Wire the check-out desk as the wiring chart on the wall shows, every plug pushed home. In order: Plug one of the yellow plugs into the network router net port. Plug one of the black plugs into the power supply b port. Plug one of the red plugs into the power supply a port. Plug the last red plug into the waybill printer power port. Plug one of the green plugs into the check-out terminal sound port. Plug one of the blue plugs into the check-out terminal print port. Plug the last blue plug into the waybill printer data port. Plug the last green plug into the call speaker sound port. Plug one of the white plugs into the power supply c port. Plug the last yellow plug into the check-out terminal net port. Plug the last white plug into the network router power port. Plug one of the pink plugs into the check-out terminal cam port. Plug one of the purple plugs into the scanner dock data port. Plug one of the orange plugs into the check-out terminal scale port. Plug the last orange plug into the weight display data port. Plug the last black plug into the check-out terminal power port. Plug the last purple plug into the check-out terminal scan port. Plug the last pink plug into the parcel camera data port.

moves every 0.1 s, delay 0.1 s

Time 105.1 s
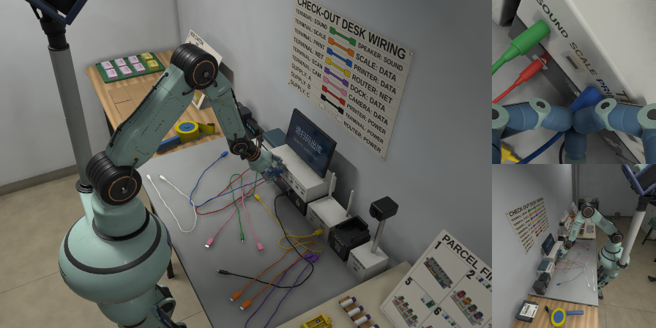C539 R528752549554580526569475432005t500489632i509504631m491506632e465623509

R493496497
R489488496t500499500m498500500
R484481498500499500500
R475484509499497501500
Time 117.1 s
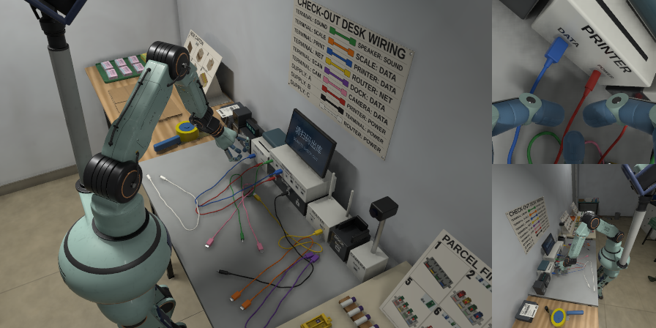C539 R496755583561579508548471417021t500481633i516509632m484509633e442631535

R500486469499520502500
R500490469500520502500
R500493470500519502500
R501494471499519502500
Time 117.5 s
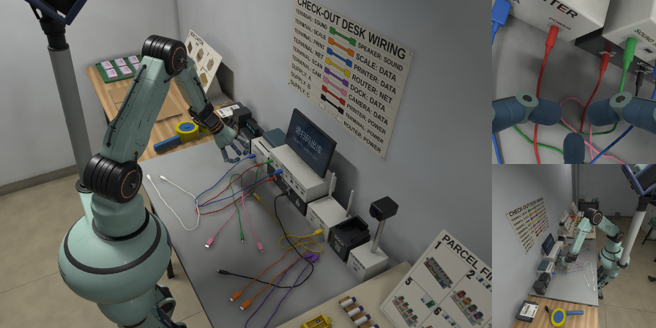C539 R496748568559580490523472407024t500480633i517510632m483510633e442624530

R501496471500520501500
R500498472500519501500
R500499472500519502500
R501499472500519502500
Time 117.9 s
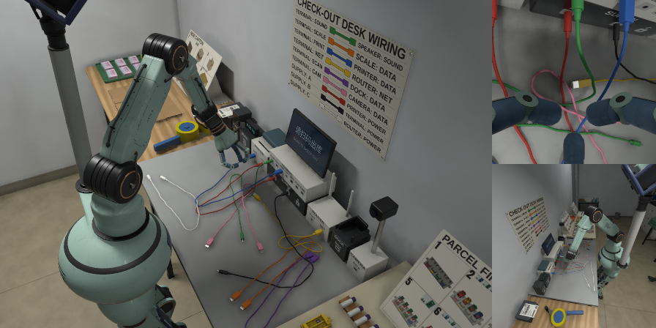C539 R496746555552582475496473404024t500480633i517510632m483510633e444622527

R501500472500518501500
R500501472501518501500
R500502472501519501500
R501503471501519501500
